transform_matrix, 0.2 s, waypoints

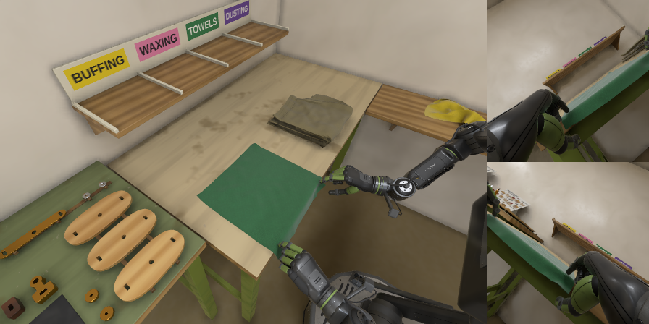R 412 -130 -6, 71 28 -65, 60 25 76, 31, tips 15 15 124, 15 79 126, 6 44 75, -10 40 66, -22 39 60. L 401 167 -6, 74 -17 -65, -63 15 -76, 31, tips 15 -15 124, 15 -79 125, 6 -43 74, -10 -40 66, -21 -39 60. Base. Camera 333 451 664, 42 -54 -73, -79 -62 0
right matrix: -0.376 0.600 0.706 0.412 0.927 0.247 0.283 -0.130 -0.005 0.761 -0.649 -0.006; gripper: 0.031; thumb: 0.015 0.015 0.124; index: 0.015 0.079 0.126; middle: 0.006 0.044 0.075; ring: -0.010 0.040 0.066; little: -0.022 0.039 0.060
left matrix: -0.221 -0.633 0.742 0.401 -0.975 0.145 -0.166 0.167 -0.002 -0.761 -0.649 -0.006; gripper: 0.031; thumb: 0.015 -0.015 0.124; index: 0.015 -0.079 0.125; middle: 0.006 -0.043 0.074; ring: -0.010 -0.040 0.066; little: -0.021 -0.039 0.060
base: 0.000 0.000 0.000

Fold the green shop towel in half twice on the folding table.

right matrix: -0.376 0.596 0.710 0.423 0.927 0.245 0.285 -0.128 -0.004 0.765 -0.644 -0.006; middle: 0.006 0.043 0.074; little: -0.021 0.039 0.059
left matrix: -0.221 -0.629 0.746 0.413 -0.975 0.144 -0.168 0.166 -0.002 -0.764 -0.645 -0.007; index: 0.015 -0.079 0.126; middle: 0.006 -0.043 0.075
